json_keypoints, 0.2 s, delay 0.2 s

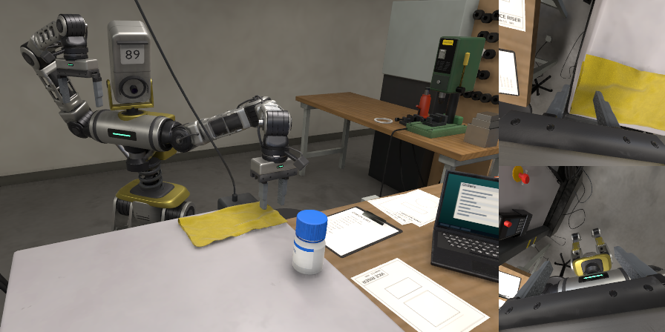R 279 6 229, 0 0 -100, 0 -100 0, 110. L 322 615 31, 1 0 -100, 76 -65 1, 43. Camera 1148 834 473, -88 -30 -37, -33 94 2
{"right": {"points": [279.0, 6.2, 349.0, 278.9, 71.4, 229.1, 278.9, -58.6, 228.9]}, "left": {"points": [321.0, 615.5, 151.0, 346.4, 594.6, 31.4, 298.4, 636.0, 30.7]}}

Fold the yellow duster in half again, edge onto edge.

{"right": {"points": [279.2, 6.3, 348.8, 279.2, 71.4, 228.9, 279.2, -58.6, 228.7]}, "left": {"points": [315.5, 616.9, 131.4, 341.0, 595.2, 11.9, 293.0, 636.7, 11.0]}}
